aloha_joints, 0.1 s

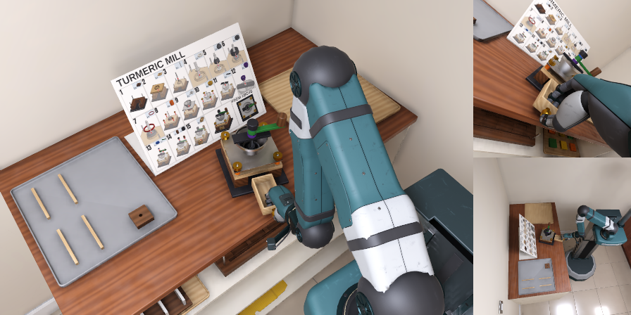R joints 104 58 141 -71 0, -23 -382 56, -6 -25 -97, -24 -93 26, 20, tips 16 30 124, 23 64 125, 7 65 125. Torso joints 861. Base. Camera 367 72 1029, -32 -53 -78, -85 53 -1
[1.822, 1.007, 2.465, -1.242, 0.003, 0.20, 0.016, 0.030, 0.124, 0.023, 0.064, 0.125, 0.007, 0.065, 0.125, 0.861, 0.000, 0.000, 0.000]

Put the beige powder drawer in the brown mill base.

[1.821, 1.011, 2.461, -1.242, 0.004, 0.05, 0.017, 0.045, 0.119, 0.022, 0.055, 0.123, 0.006, 0.058, 0.122, 0.861, 0.000, 0.000, 0.000]
